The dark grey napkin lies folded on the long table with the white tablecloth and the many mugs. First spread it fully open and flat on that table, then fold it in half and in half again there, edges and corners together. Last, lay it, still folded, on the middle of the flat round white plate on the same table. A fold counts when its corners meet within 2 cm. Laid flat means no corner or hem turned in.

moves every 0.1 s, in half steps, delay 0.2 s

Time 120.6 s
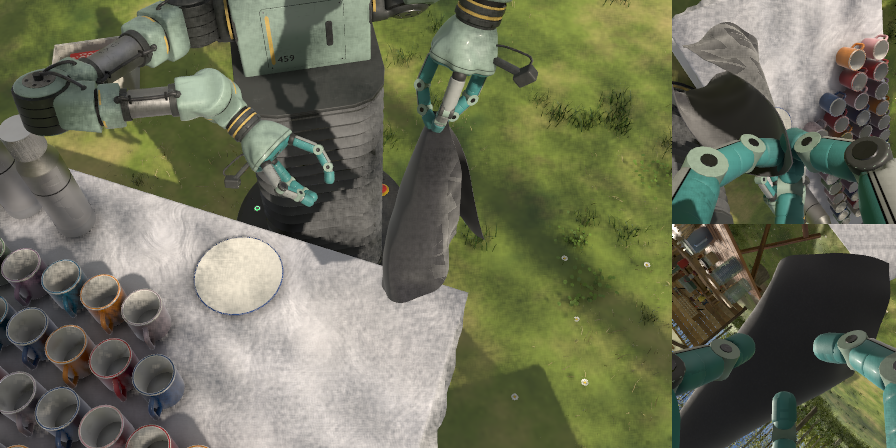C556 R478739427571547447538538584045t500470647i527515647m473516647e367705454 L526680411472591469485464408000t500506644i499492643m492501644e555657492

hold
hold
hold
hold
hold
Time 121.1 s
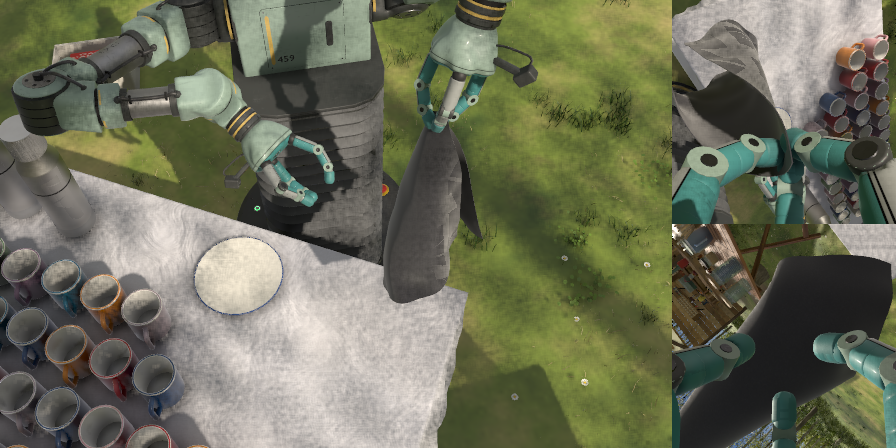C556 R478738427571547447538538584045t500470647i527515647m473516647e367705454 L526680411472591469485464408000t500506644i499492643m492501644e555657492

hold
hold
hold
hold
hold
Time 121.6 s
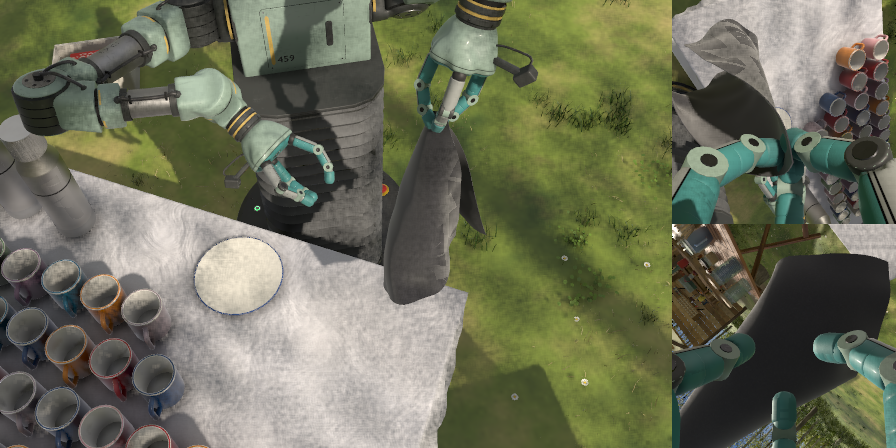C556 R478738427571547447538538584045t500470647i527515647m473516647e367705454 L526680411472591469485464408000t500506644i499492643m492501644e555657492

hold
hold
hold
L500498502503486507500
L500498502508474514500
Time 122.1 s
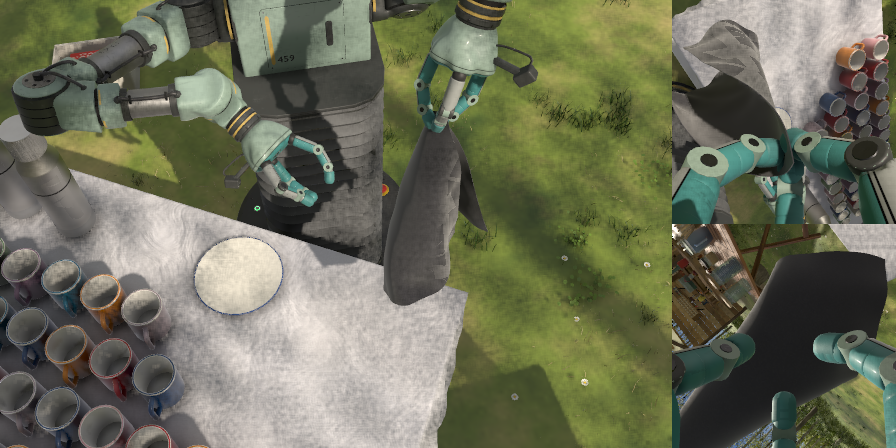C556 R478738427571547447538538584045t500470647i527515647m473516647e367705454 L526680411472591469485464408000t500506644i499492643m492501644e555657492

L500500500511464518500
L500500500511460520500
L500500500511460520500
L500500500511460520500
L500498500513460520500
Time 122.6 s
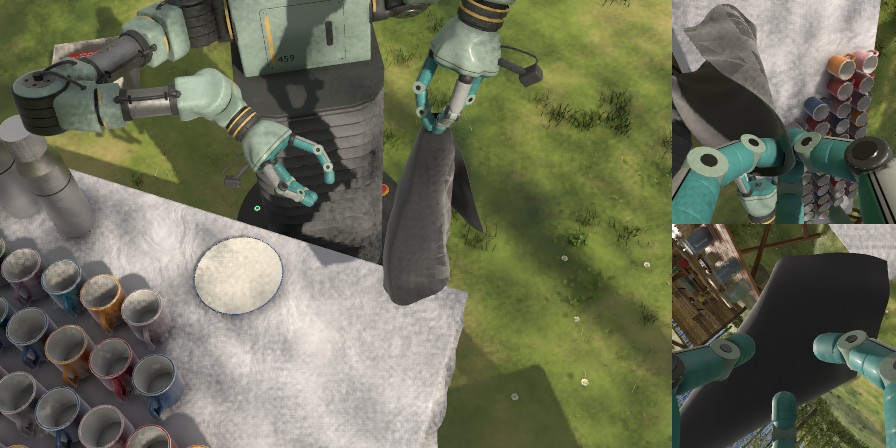C556 R478738427571547447538538584045t500470647i527515647m473516647e367705454 L525680410470590468506468405000t500506644i499492643m492501644e556657492

L500498500513458520500
L500498500513458520500
L500500500511458520500
L500500500511460520500e513512494
L500500500511460520500
